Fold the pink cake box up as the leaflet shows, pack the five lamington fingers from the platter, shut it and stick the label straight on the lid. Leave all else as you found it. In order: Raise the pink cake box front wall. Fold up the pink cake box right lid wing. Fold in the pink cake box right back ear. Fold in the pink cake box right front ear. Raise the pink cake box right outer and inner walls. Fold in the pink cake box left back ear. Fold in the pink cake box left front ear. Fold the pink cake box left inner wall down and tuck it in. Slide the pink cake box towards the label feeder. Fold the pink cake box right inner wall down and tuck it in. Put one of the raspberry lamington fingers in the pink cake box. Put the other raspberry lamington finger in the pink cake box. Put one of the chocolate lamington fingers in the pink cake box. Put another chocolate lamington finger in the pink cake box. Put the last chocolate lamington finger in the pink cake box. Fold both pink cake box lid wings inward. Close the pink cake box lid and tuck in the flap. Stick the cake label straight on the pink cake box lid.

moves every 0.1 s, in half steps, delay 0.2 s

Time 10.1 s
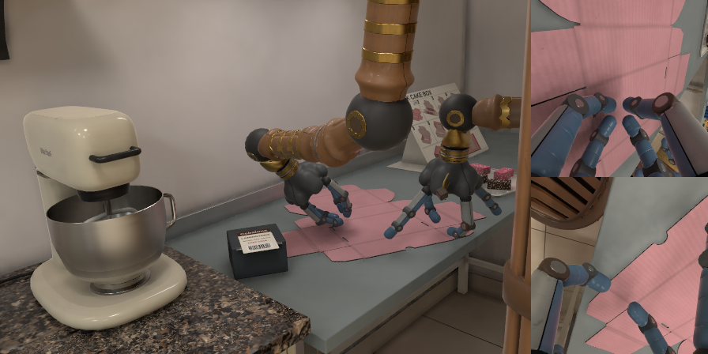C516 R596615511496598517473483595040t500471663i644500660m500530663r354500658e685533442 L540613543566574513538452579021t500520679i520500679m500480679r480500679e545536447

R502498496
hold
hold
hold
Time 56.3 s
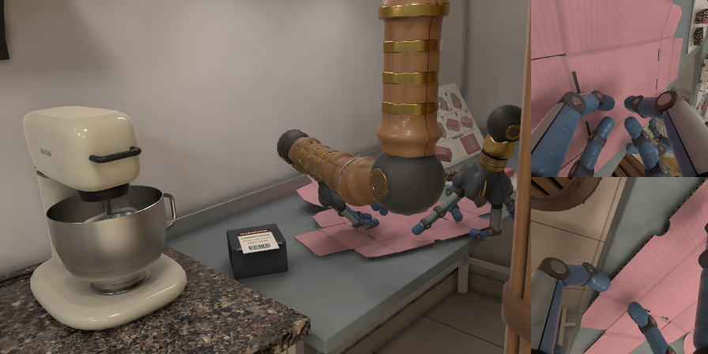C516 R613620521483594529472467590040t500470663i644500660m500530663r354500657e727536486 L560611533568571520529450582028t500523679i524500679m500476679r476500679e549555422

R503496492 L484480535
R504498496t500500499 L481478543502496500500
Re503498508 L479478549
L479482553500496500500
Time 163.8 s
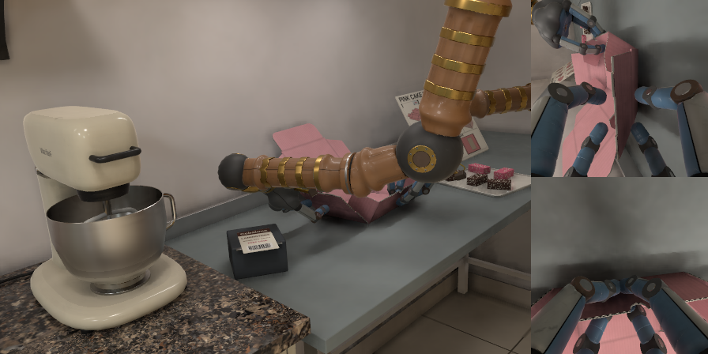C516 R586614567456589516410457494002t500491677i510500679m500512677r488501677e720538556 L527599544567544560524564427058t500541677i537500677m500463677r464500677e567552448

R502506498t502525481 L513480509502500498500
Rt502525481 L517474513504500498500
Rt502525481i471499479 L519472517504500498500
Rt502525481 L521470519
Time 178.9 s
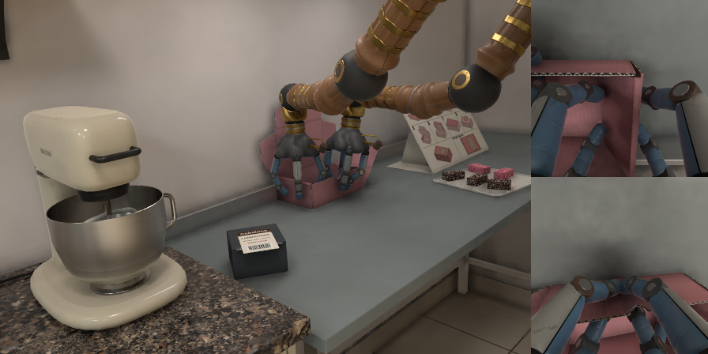C516 R552613605481598491402481507002t500491677i509500678m499513677r487501677e617536521 L518612599500600501493501400065t500542679i543500679m500458679r457500679e549521501

Rt503523484
Rt503523484
Rt503523483 Lt500496500i499500499m500504500r504500500
Rt503523483i465501472 L500500496t500495500m500505500r505500500
Rt503523483 L496500494t500495500m500501500r505500500
Rt503523484 L496500494t500501500m500500499r505500500
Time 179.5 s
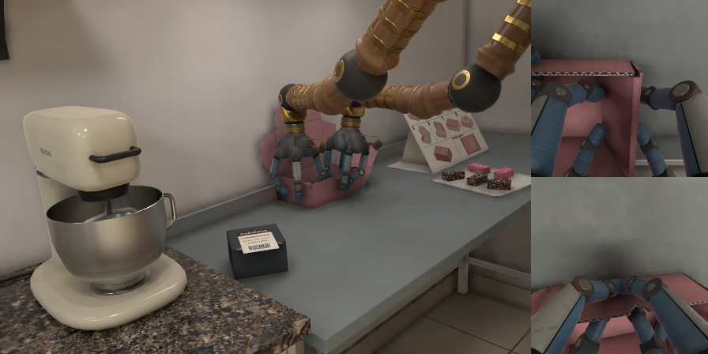C516 R552613605481598491402481507002t500491677i509500678m499513677r487500677e617536521 L517612599500600501493501400064t500542679i543500679m500458679r458500679e549521501

Rt503523484m511482488 L496500494t500502500r505500500
Rt503523484 L494500492i501500500r505500500
Rt503523484 L494500492m499500500r505500500
Rt503523483i465501471 L496498494r505500500
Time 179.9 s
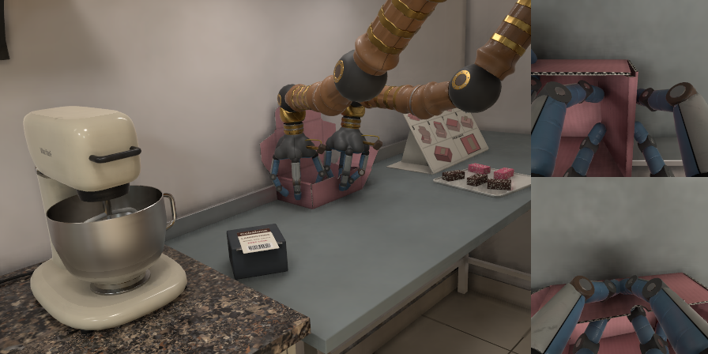C516 R552613605481598491402481507002t500491677i509500678m499513677r487501677e617536521 L516613599500600501493501400062t500540679i543500679m501458679r464500679e549522501

Rt503523483 L496498494r505500500
Rt503523484 L496498494r506500500
Rt503523484 L498498494i500501500r506500500
Rt503523484 L498498494r506500500
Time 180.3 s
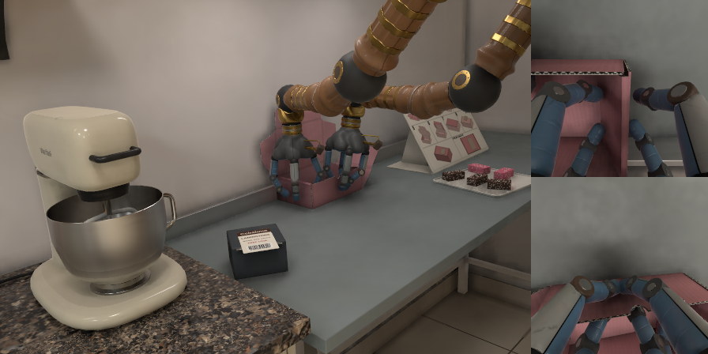C516 R552613605481598491402481507002t500491677i509500678m499513677r487501677e617536521 L515613598500600501493501400064t500540679i544499679m501457679r470500679e549522500

Rt503523484i464501471m511482489 Lr506500500
Rt503523484 Lr506500500
Rt503523484 L500498498r506500500
Rt503523484 Lr506500500
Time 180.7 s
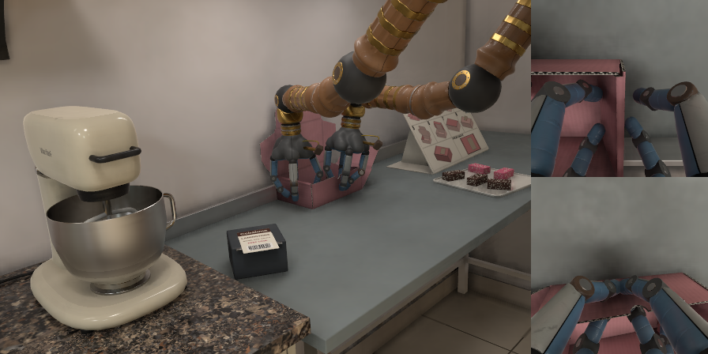C516 R552613605481598491402481507002t500491677i509500678m499513677r487500677e617536521 L514613597500600501493501400064t500540679i545499679m501456679r476500679e548522499

Rt503523484i464501470 Lr506500500
Rt503523484 Lt500499499i498501499m498502499r503500498
Rt503523484r518487488 Lt500490496i485501495m498516494r515500491
Rt503523484 Lt500481492i473501489m498528488r526500482
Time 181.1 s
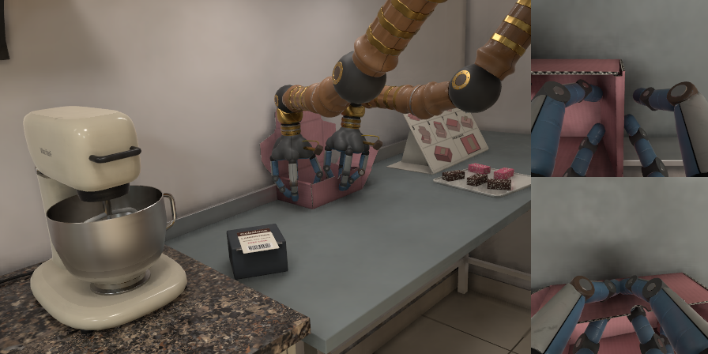C516 R552613605481598491402481507002t500491677i509500678m499513677r487501678e617536521 L514613597500600501493501400064t500540679i545499679m502456679r482500680e548522499

Rt503523484 Lt500478490i468500485m499533484r531499478
Rt503523484 Lt500486493i478500489m499523488
Rt503523484m511483489 Lt500491497i485501494m499516493r526497483
Rt503523484 Lt500496499r524496484
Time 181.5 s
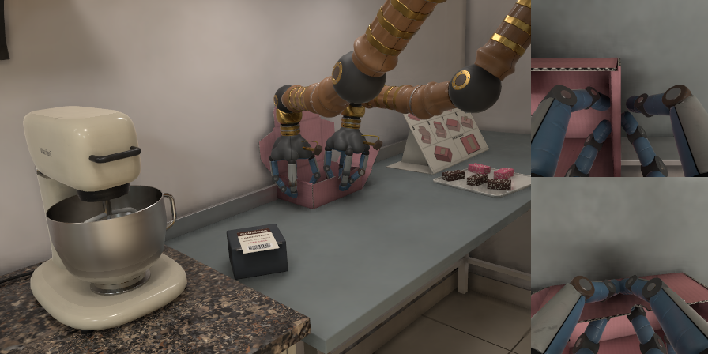C516 R552613605481598491402482507002t500491677i509500678m499512677r487500677e617536521 L514613597500600501493501400027t500523672i525499671m501476671r491503674e548522499

Rt503523484i463501469
Rt503523484 Lt500496498
Rt503523484r518487489
Rt503523484
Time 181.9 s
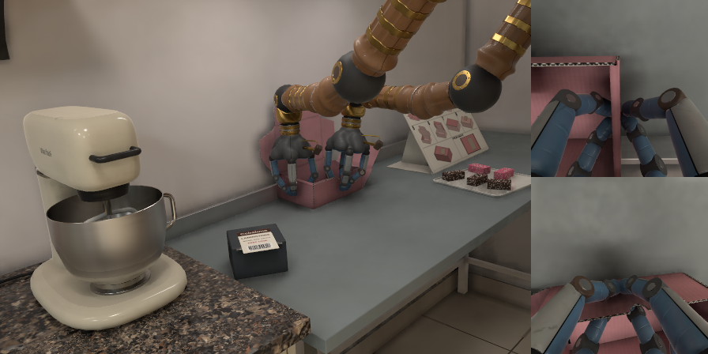C516 R552613605481598491402482506002t500491677i509500678m499512677r487500678e617536521 L513613597500600501493501400018t500518671i520499671m502481671r493505674e548522499

Rt503523484
Rt503523484
Rt503523484
Rt503523484i463501468
Rt503523484m511484490
Rt503523484i462501468
Rt503523484
Rt503523484
Rt503523484r518488489
Rt503523484
Rt503523484i462501467
Rt503523484m510484490
Rt503523484
Rt503523484
Rt503523484
Rt503523484
Rt503523484
Rt503523484
Rt503523484
Rt503523484i461500466
Rt503523484
Rt503523484
Rt503523484
Rt503523484
Rt503523484
Rt503523484m510485491
Rt503523484
Rt503523484
Rt503523484
Rt503523484
Rt503523484
Rt503523484
Rt503523484
Rt503523484
Rt503523484
Rt503523484
Rt503523484
Rt503523484
Rt503523484
Rt503523484
Rt503523484
Rt503523484
Rt503523484
Rt503523484
Rt503523484
Rt503523484
Rt503523484
Rt503523484
Rt503523484
Rt503523484i461501465
Rt503523484
Rt503523484
Rt503523484
Rt503523484
Rt503523484
Rt503523484
Rt503523484
Rt503523484
Rt503523484
Rt503523484
Rt503523484
Rt503523484
Rt503523484
Rt503523484
Rt503523484
Rt503523484
Rt503523484
Rt503523484
Rt503523484m509485491
Rt503523484
Rt503523484
Rt503523484
Rt503523484
Rt503523484
Rt503523484
Rt503523484
Rt503523484
Rt503523484
Rt503523484
Rt503523484
Rt503523484
Rt503523484
Rt503523484
Rt503523484
Rt503523484
Rt503523484
Rt503523484
Rt503523484
Rt503523484
Rt503523484
Rt503523484
Rt503523484
Rt503523484
Rt503523484
Rt503523484
Rt503523484
Rt503523484
Rt503523484
Rt503523484
Rt503523484
Rt503523484
Rt503523484
Rt503523484
Rt503523484
Rt503523484
Rt503523484
Rt503523484
Rt503523484
Rt503523484
Rt503523484
Rt503523484
Rt503523484
Rt502523484
Rt502523484
Rt502523484
Rt502523484
Rt502523484
Rt502523484
Rt502523484
Rt502523484
Rt502523484
Rt502523484
Rt502523484
Rt502523484
Rt502523484
Rt502523484
Rt502523484
Rt502523484
Rt502523484
Rt502523484
Rt502523484
Rt502523484
Rt502523484
Rt502523484
Rt502523484
Rt502523484
Rt502523484
Rt502523484
Rt502523484
Rt502523484 L508504497
R498504502t502523484 L508506497
R496506504496500498500t502523484 L508508497496500502500
R496506504494500496500t502523484 L508508497494500504500
Rt502523484 L508510497496500504500
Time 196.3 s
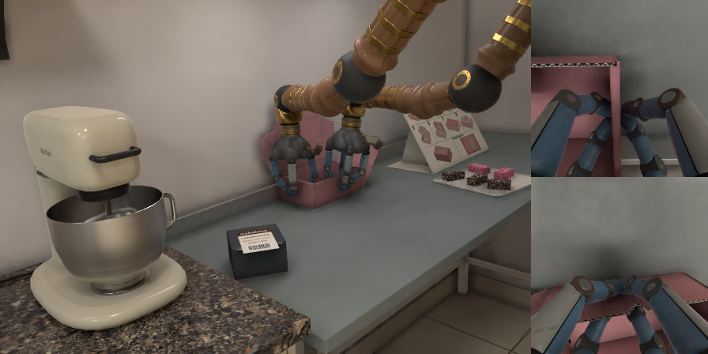C516 R552613605481598491402482506002t500490677i509500678m499512677r487500678e617536521 L514613597500600501493501400018t500518671i520498671m502481671r493505674e548522500

R498506502500502498500t502523484 L510510495496500504500
Rt502523484 L510510495496502504500
Rt502523484 L510512495496502502500
Rt502523484
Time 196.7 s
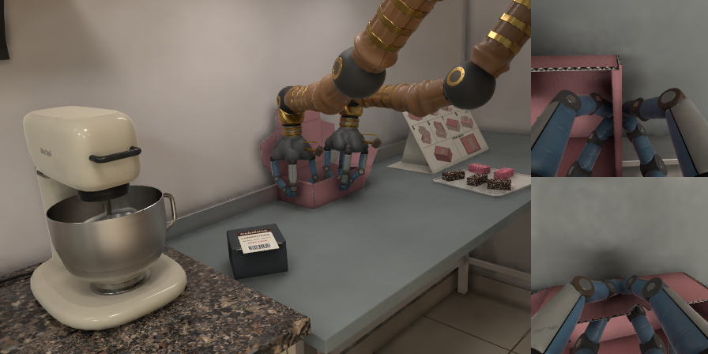C516 R552613605483598487401484507002t500491677i509500678m499512677r487500678e615534524 L513614597496600498493498400017t500518671i519497670m502481671r493505674e549520502

Rt502523484 L510512493498500500500i491503495
Rt502523484
Rt502523484
Rt502523484
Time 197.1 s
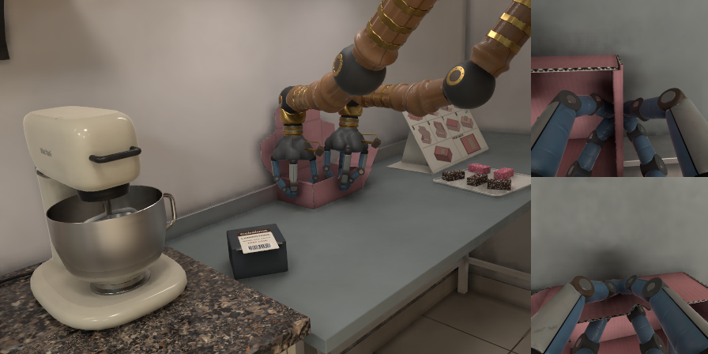C516 R552613605484598488401484507002t500491677i509500678m499512677r487500678e615534524 L513614597494600496493496400017t500518671i519497670m503482670r493505674e549519503

Rt502523484
Rt502523484
Rt502523484
Rt502523484
Rt502523484
Rt502523484
Rt502523484
Rt502523484
Rt502523484
Rt502523484r519488488
Rt502523484
Rt502523484
Rt502523484
Rt502523484
Rt502523484
Rt502523484
Rt502523484
Rt502523484
Rt502523484
Rt502523484
Rt502523484
Rt502523484
Rt502523484
Rt502523484
Rt502523484
Rt502523484
Rt502523484
Rt502523484
Rt502523484
Rt502523484
Rt502523484
Rt502523484 L510510493
Rt502523484 L510506493
Rt502523484 L510502493t500497499i492503496m497510495r523496484
Rt502523484 L510498493t500502501i499503500m497503499r508496492
Rt502523484 L510496495t500511506i509503506m497491505r486496501
Rt502523484 L510496497t500516507i516503508m498485507r479496502
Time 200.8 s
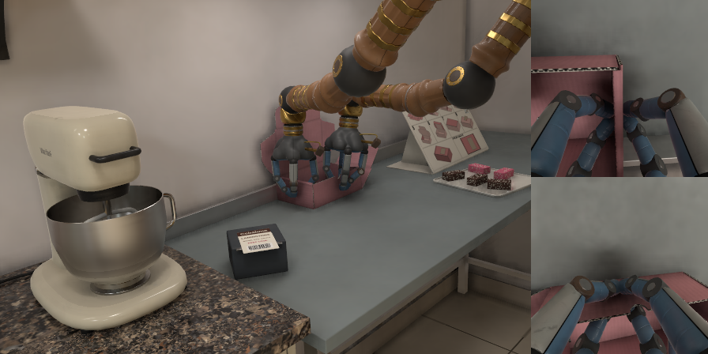C516 R552613605484598487401484507002t500491677i509500678m499512677r487500678e615534524 L513614597494600496493496400017t500518671i519497670m503481671r493505674e549519503

Rt502523484 L508492499i517503508m499484507r472496504
Rt502523484 L506490500t500507503i514502506m499486506r477497505
Rt502522484 L504490500i509502504m499491504r489499503
Rt502522484 L502490500i505502502m499496502r498500501
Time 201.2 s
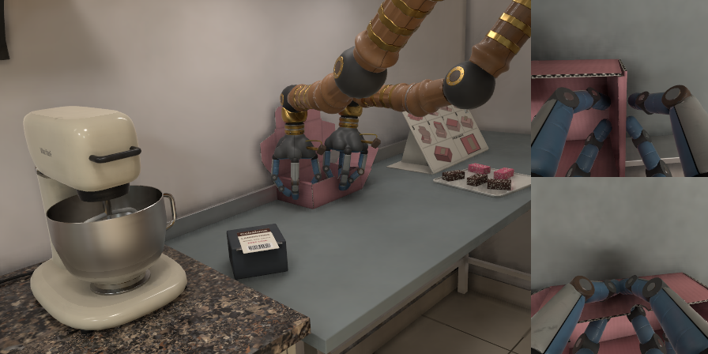C516 R551613606483598488402484507002t500491677i509500678m499512677r487500678e615534524 L515613597495600496493496400044t500533678i532499677m501469677r475501676e549520503

Rt502523484 L502488500m500502499
Rt502522484r519489488 L502486498i499501499m500504498r502500500
Rt502522484 L502486498i497501499m500504498
Rt502522484 Li495500498m500504499
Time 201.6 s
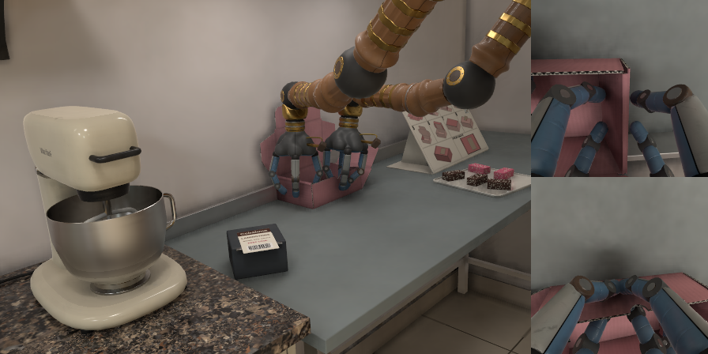C516 R551613606483598488402484507002t500491677i509500678m499512677r487500678e615534524 L515611598495600496493496400054t500535679i541500681m500461681r464500679e549520502

Rt502522484 L502498498
Rt502522484 Li495499498m499503499
Rt502522484 Li495499499m499503499
Rt502522484 L502500498i496500499
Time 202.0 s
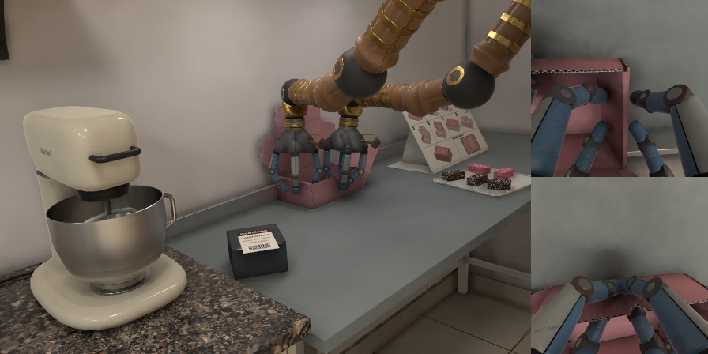C516 R551613606483598488402484507002t500491677i509500678m499512677r487501678e615534524 L515609598495600496493496400051t500535679i538500680m501464679r465500679e549520502

Rt502522484 L502504498502500498500i496500499
Rt502522484 L502508498t500495500i499500500m500501500r504500500
Rt502522484 L500508496t500494500m500499500r505500500
Rt502522484 L500508496t500494500i501501500r506500500
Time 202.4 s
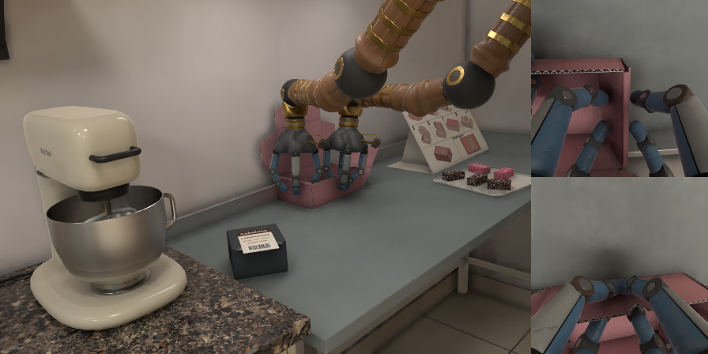C516 R551613606483598488402484507002t500491677i509500678m499512677r487501678e615534524 L516609598495600497493496400049t500535679i534500679m500466679r465500679e549521502

Rt502522484 L500508496t500494500r506500500
Rt502522484 L500508496t500494500r506500500
Rt502522484 L500510496t500494500i500501500r506500500
Rt502522484 L500510494498500502500t500494499r506500499
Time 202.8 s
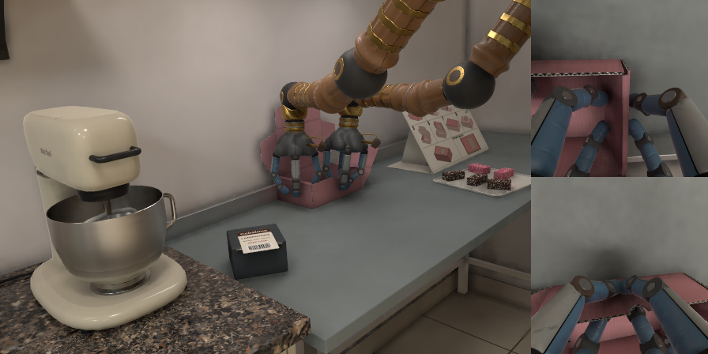C516 R551613606483598488402484507002t500491677i509500678m499512677r487501678e615534524 L515611597496600497493496400043t500528679i535499679m500465679r471500679e549521502

Rt502522484 L500510496496500504500t500494499r506500499
Rt502522484 L500510498496500506500t500495500r506500500
Rt502522484 L500510498496500506500t500498500
Rt502522484 L500510498494500506500t500502500r505500500
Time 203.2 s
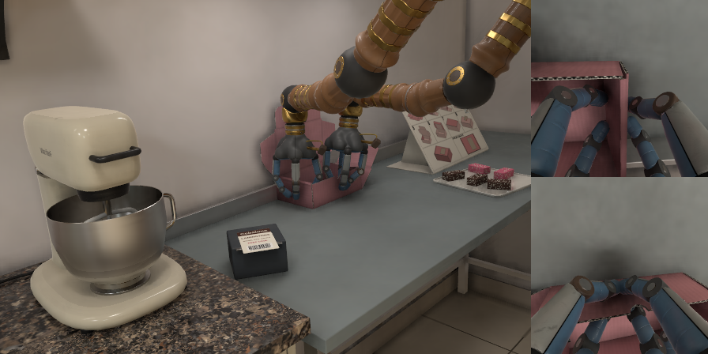C516 R551613606483598488402484507002t500491677i509500678m499512677r487501678e615534524 L515614597495600495493495400035t500520679i535499679m500465679r478500679e550520503

Rt502522484m509484490 L502510498494500506500t500502500r506500500
Rt502522484 L502508498495500508500r506500499
Rt502522484 L502506498495500508500t500493497i491500497m500508497r509500495
Rt502522484 L502506500494500506500t500485492i479500491m500521491r519500487
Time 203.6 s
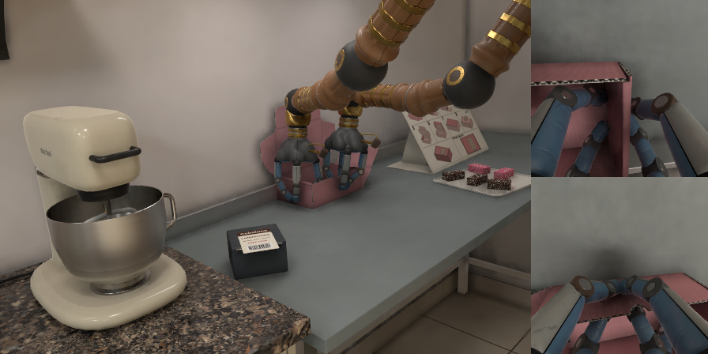C516 R551613606483598488402484507002t500491677i509500678m499512677r487501678e615534524 L515616597490599491493491401035t500520679i535500679m500465679r483500680e551517507

Rt502522484 L502506498496500504500t500478487i469500483m500531484r529499478
Rt502522485 L504502498498500504500r528498479
Rt499520487m511483490r522489486 Li485503491m497515491r526499481
Lt500485490i489507494m494512493r526499481
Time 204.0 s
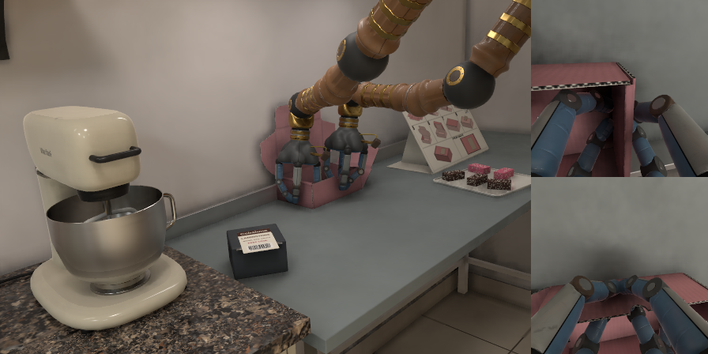C516 R551613606483598488402484507002t500491677i509500678m499512677r487501678e615534524 L514618597485598487494486401014t500512675i521498674m502478673r489501676e553512512

Lm492511493
Rt499521486 Li489509494r526499480
Lm491511494
Lt500484489i490510495m490511494r527500480
hold
Li490511495m489511494r528499479
L506500498498500502500
L506502500494500504500t500483488i491512496m487510494
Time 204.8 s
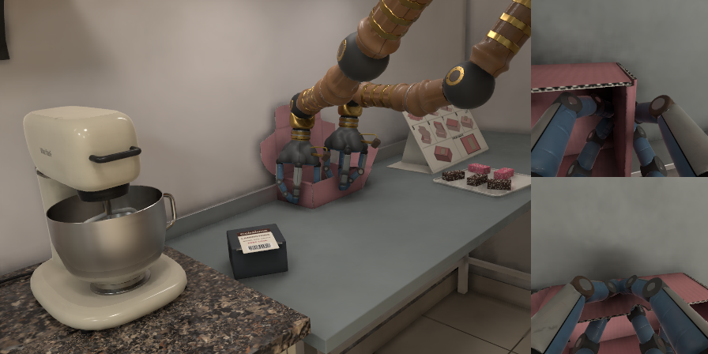C516 R551613606483598488402484507002t500490677i509500678m499512677r487500678e615534524 L514618597485598487494486401011t500512675i519496672m504481673r490501675e553512512

Rt499522485r521489486 L506502500492500506500i492513496r527499480
Rt500520487m510484490r521490487 L508504497495500508500t500483489i492513496m486508495r526498481e528436556
L508502495e527450542
L506502494498500504500t500484490i485503491m496514491r525497482
